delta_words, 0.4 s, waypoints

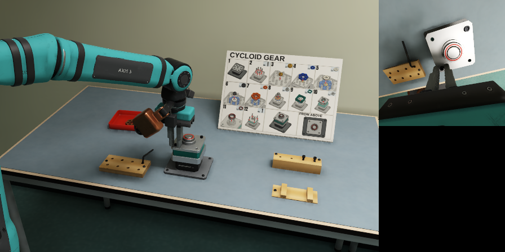R -48 639 1029, 0 100 0, 95 0 -31, 14. Camera 749, 0 49 87, 100 1 0

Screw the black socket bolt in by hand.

R down 1 ccw 55
